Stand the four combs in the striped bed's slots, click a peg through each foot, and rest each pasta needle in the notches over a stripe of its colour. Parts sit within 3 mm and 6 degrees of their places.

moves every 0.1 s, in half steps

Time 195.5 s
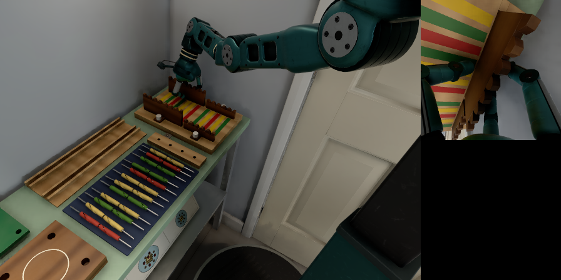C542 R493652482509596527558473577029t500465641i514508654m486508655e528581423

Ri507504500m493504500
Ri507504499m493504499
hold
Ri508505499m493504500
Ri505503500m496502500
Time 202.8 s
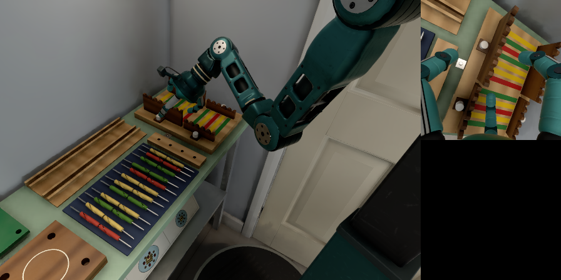C542 R484636435460583538556490582095t500439653i546526653m454527652e549604377

R487528388495498486500t500508500i490494500m510494500
R492534398479496472500t500509500i490494500m510494500
R494534418468496463500t500509500i490494500m510494500
R497530438463498459500t500509500i489494500m510494500
R499526449463498462500t500512500i489494500m511494500
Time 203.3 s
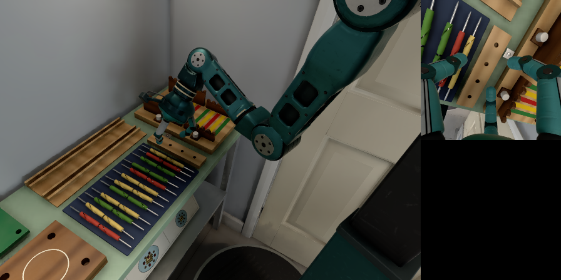C542 R483645413484597518552493585063t500453653i531518653m469518653e547605371

R499524454465498466500t500512500i489494500m511494500
R499526459472498477500t500512500i489494500m511494500
R498526466482498484500t500513500i494496500m510494500
R498518479489498492500t500513500i495497500m505497500
R499506492t500513500i496498500m504498500
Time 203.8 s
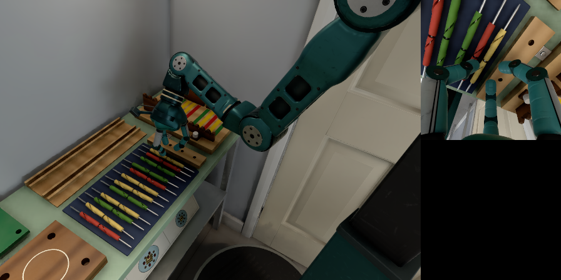C542 R483650404501600500549500587030t500473653i519511653m482511653e540602375

Rt500503499i494497498m505497498
Rt500509496i486492493m514492493
R500502500t500502500i499499500m501499500
R501520498502502501500t500507498i495497498m505497498
R502540497t500510496i492495495m508495495
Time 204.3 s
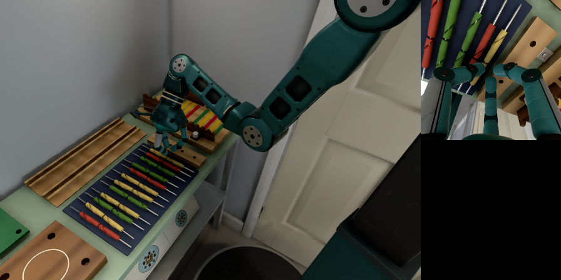C542 R483653403500600500550500586012t500482651i511506650m489506650e541602375

R502546497500502500500t500500501i505503502m495503502
R501540498
R502524501
R505516504t500496503
Rt500496503
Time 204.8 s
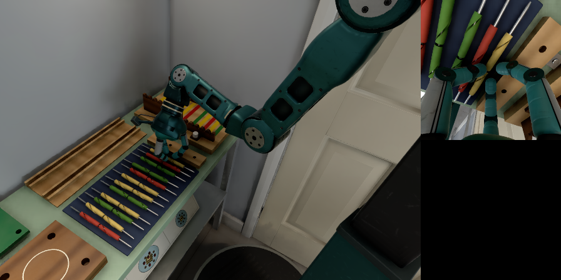C542 R483658403499600500550501586019t500483651i516509652m484509652e541603375

Rt500495503
Rt500495503
R505514504t500495503
Ri498499500m502499500
Rt500497501i496498500m504498500
Rt500498501
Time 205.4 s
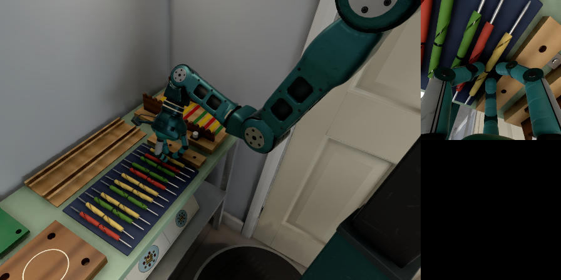C542 R483659403499600499550501586019t500480652i514508652m486508652e541603375

Ri496498500m504498500
Ri496498500m503498500
Rm503498500
Ri496498500m504498500
Ri496498500
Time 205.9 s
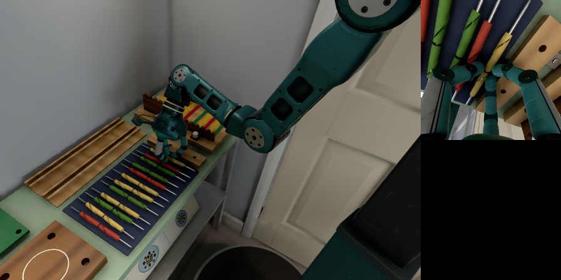C542 R484659403499600500551501586013t500479652i510506652m490506652e541603375

Rm504498500
Ri501500500m504498500
Rm504498500
Ri499500500m501500500
Rt500510496i488493493m511494493
